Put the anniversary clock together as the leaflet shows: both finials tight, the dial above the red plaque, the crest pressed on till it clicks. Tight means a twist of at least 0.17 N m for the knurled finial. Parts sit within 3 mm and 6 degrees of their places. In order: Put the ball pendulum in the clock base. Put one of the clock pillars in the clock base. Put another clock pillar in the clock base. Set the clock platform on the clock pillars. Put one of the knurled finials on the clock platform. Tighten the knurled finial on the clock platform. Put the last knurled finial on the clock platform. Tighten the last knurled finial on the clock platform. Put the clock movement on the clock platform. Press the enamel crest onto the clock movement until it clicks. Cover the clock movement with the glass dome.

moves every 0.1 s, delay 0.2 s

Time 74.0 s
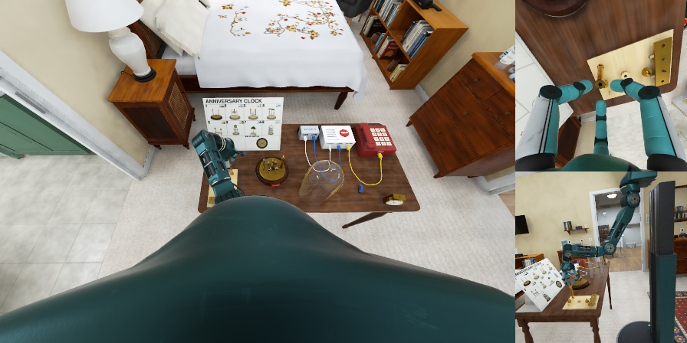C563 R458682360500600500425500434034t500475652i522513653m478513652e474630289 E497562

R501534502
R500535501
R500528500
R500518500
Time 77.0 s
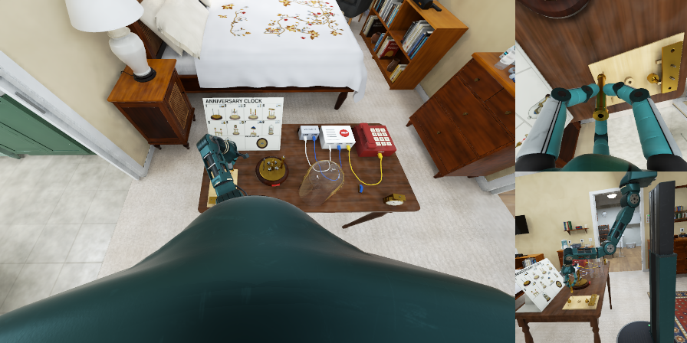C563 R462686361500600501425500434008t500488651i511506651m489506651e476630289 E497562

R549470505500499500500
R549470505500499500500
R546472504500499500500
R541476503
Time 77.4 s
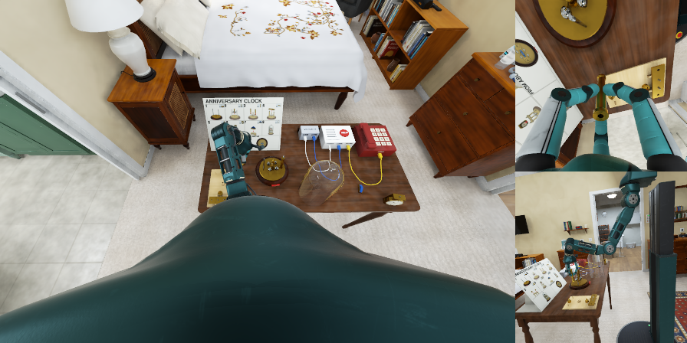C563 R479673362500600500426500433008t500488651i510506651m489506651e483632289 E497562

R534480502500499499500
R522486501
R512491501
R505495500
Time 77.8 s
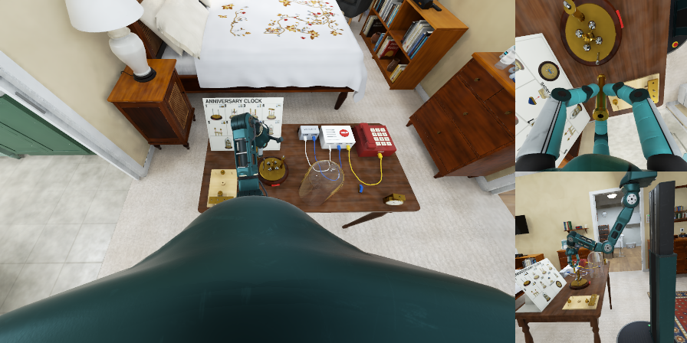C563 R497663364500600500427500432008t500488651i510506651m489506651e490631291 E497562

R502497500
R501499500
hold
hold
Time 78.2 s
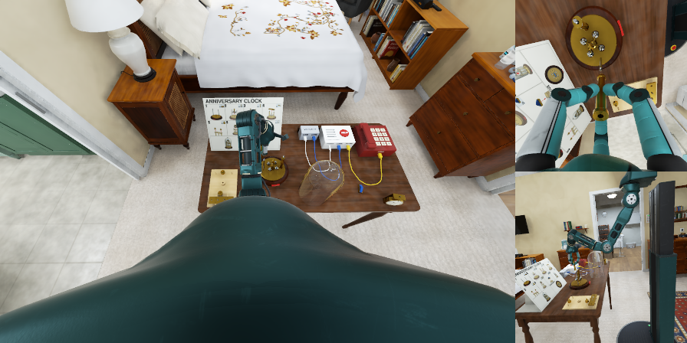C563 R500660364500600500427500431008t500488651i510506651m489506651e491631292 E497562

hold
R504501500501500502500
R509503499503500504500
R510504498
R508504497501500502500
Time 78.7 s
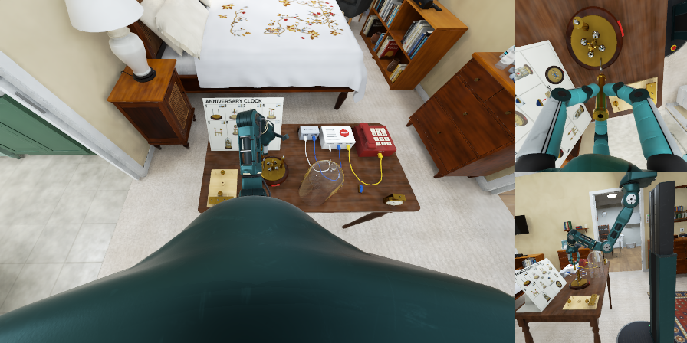C563 R501660364499600500427500431008t500488651i510506651m489506651e492631292 E497562

R505503498
R502503499
hold
hold
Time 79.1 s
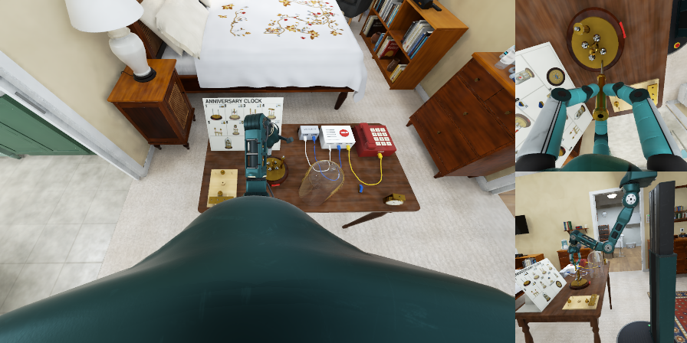C563 R504662363496600503427499431008t500488651i510506651m489506651e494632290 E497562

hold
Ri479489486m523487484
R500500499
R499500498
R499502498
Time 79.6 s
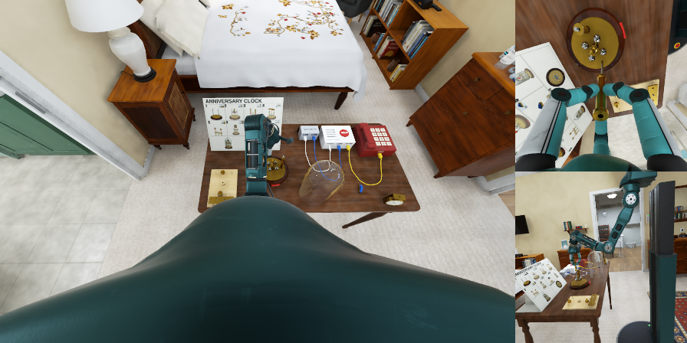C563 R504663363496600503427499431008t500488651i510506651m489506651e494632290 E497562

R499504499
R500505500
R500506500
R500506500
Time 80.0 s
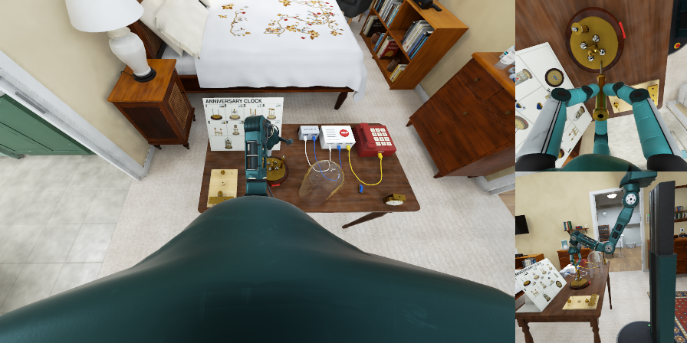C563 R504664363496600503427499431008t500488651i510506651m489506651e494633289 E497562

R500505500
R500505500
R500505499
R500504499
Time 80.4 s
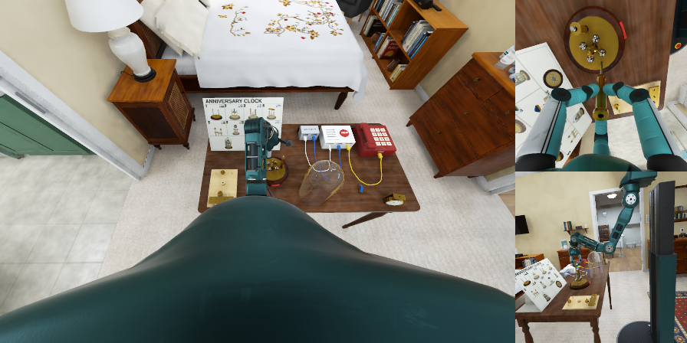C563 R504666363496600503427499431008t500488651i510506651m489506651e494633288 E497562

hold
Ri479489486
Ri479489486
Ri479489486
R500506500i479489486
R500515501i479489486
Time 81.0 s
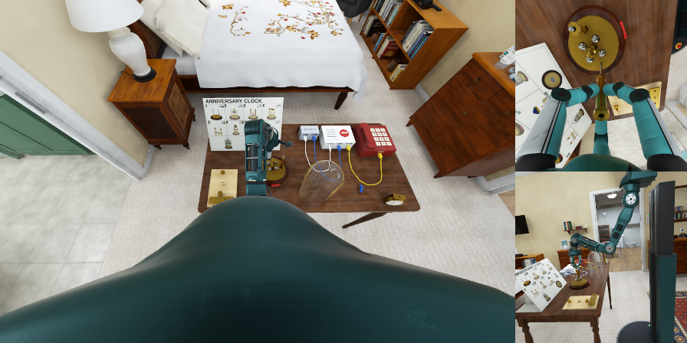C563 R504668363496600503427499431008t500488651i510506651m489506651e494633287 E497562

R500521501i479489486
R500523501i479489486
R500528500i479489486
R500533499i479489486
